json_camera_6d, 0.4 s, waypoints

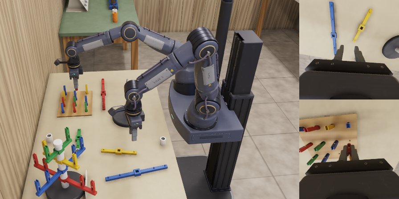R -409 -79 1795, -4 81 59, -13 -58 80, 12. L -70 149 1361, -3 81 59, -28 -57 77, 34. Base. Camera 1071, 3 -81 -59
{"right": {"position": [-0.409, -0.079, 1.795], "rotation": [-0.990, 0.048, -0.129, -0.132, -0.585, 0.800], "gripper": 0.012}, "left": {"position": [-0.070, 0.149, 1.361], "rotation": [-0.961, 0.135, -0.242, -0.275, -0.571, 0.774], "gripper": 0.034}, "base": [0.000, 0.000, 0.000]}

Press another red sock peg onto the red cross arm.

{"right": {"position": [-0.310, -0.083, 1.739], "rotation": [-0.990, 0.050, -0.128, -0.133, -0.585, 0.800], "gripper": 0.000}, "left": {"position": [-0.070, 0.149, 1.361], "rotation": [-0.961, 0.135, -0.242, -0.275, -0.571, 0.773], "gripper": 0.034}, "base": [0.000, 0.000, 0.000]}
